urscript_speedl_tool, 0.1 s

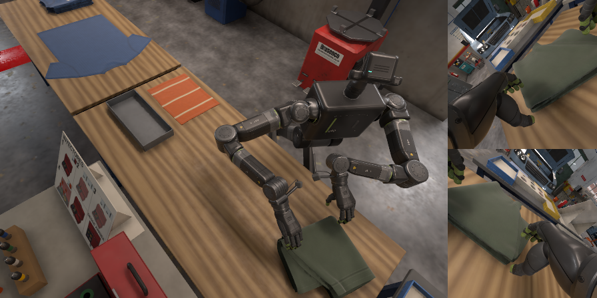R 313 992 317, 7 99 -13, 50 -15 -85, 72, tips 15 3 125, 21 90 125, 4 90 125, -13 91 122, -28 92 108. L 521 993 412, 4 99 -14, -31 15 94, 72, tips 15 -3 124, 21 -91 125, 4 -91 125, -13 -91 122, -28 -92 108. Base. Camera 1095, 5 81 59, 100 -6 0

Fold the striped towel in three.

speedl(in_tool([-0.045, 0.041, -0.109, 0.13, 0.01, 0.00]), a=5) # right
rq_move(62) # right
set_thumb([0.000, 0.000, 0.000]) # right
set_index([0.000, 0.000, 0.000]) # right
set_middle([0.000, 0.000, 0.000]) # right
set_ring([0.000, 0.000, 0.000]) # right
set_little([0.000, 0.000, 0.000]) # right
speedl(in_tool([-0.024, -0.038, -0.111, -0.10, -0.01, -0.01]), a=5) # left
rq_move(62) # left
set_thumb([0.000, 0.000, 0.000]) # left
set_index([0.000, 0.000, 0.000]) # left
set_middle([0.000, 0.000, 0.000]) # left
set_ring([0.000, 0.000, 0.000]) # left
set_little([0.000, 0.000, 0.000]) # left
set_base([0.000, 0.000, 0.00])
